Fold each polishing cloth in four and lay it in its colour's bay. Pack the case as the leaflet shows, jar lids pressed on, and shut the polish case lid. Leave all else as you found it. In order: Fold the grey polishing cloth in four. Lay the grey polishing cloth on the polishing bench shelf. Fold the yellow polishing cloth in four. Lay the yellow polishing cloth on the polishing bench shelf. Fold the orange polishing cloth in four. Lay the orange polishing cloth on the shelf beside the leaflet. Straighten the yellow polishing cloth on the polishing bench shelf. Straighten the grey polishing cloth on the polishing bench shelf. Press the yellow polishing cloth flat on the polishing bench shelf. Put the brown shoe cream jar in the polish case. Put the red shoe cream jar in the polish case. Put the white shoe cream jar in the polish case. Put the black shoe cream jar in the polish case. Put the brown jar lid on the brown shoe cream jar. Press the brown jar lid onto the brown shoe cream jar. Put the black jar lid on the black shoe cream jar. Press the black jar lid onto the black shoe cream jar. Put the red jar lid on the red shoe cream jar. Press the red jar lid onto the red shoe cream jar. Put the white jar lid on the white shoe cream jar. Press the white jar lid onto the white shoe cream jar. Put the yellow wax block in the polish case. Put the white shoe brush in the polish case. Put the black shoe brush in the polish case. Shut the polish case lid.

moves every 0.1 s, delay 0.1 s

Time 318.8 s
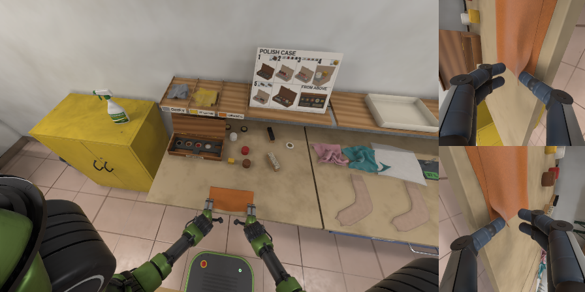C554 R543745326511553584507415553019t500482645i512517647m488518646e567657221 L488746333511553584493585447019t500519645i512483646m488482646e436657239

R498490476500500500500 L496490478496500500500
R499487476499500500500 L496487479495500501500
R501485478498500500500 L497485481494500501500
R501485483498500500500 L497486484494500501500
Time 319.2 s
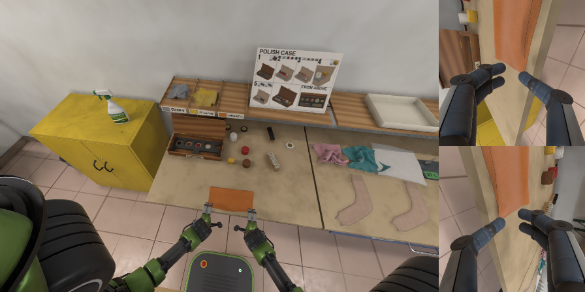C554 R543742319511554584507416553019t500482645i512517647m488518646e571655216 L487742326511557582493582444019t500519645i512483646m488482646e431655235

R501488487498500500500 L498489488495500501500
L498493493
hold
L499498498499500500500
